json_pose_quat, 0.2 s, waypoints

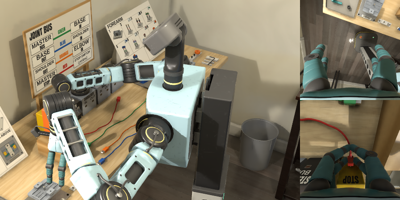R 533 -159 51, -1 0 -100, 29 96 0, 0, tips 19 -3 131, 19 6 133, -19 14 131, -19 -12 131. L 301 330 312, 0 0 -100, 0 -100 0, 112, tips 19 66 131, 19 -66 131, -19 -66 131, -19 66 131. Base. Camera -185 1251 1221, 20 -81 -55, -97 -25 2
{"right": {"position": [0.533, -0.159, 0.051], "rotation": [0.005, -0.147, -0.989, -0.001], "gripper": 0.000, "thumb": [0.019, -0.003, 0.131], "index": [0.019, 0.006, 0.133], "middle": [-0.019, 0.014, 0.131], "ring": [-0.019, -0.012, 0.131]}, "left": {"position": [0.301, 0.330, 0.312], "rotation": [0.000, 1.000, 0.000, 0.001], "gripper": 0.112, "thumb": [0.019, 0.066, 0.131], "index": [0.019, -0.066, 0.131], "middle": [-0.019, -0.066, 0.131], "ring": [-0.019, 0.066, 0.131]}, "base": [0.000, 0.000, 0.000]}

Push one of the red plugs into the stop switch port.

{"right": {"position": [0.542, -0.162, 0.051], "rotation": [0.002, -0.147, -0.989, -0.001], "thumb": [0.019, 0.022, 0.114], "index": [0.019, -0.034, 0.102], "middle": [-0.019, -0.023, 0.107], "ring": [-0.019, 0.025, 0.106]}, "left": {"position": [0.303, 0.330, 0.312], "rotation": [0.000, 1.000, 0.000, 0.000]}}
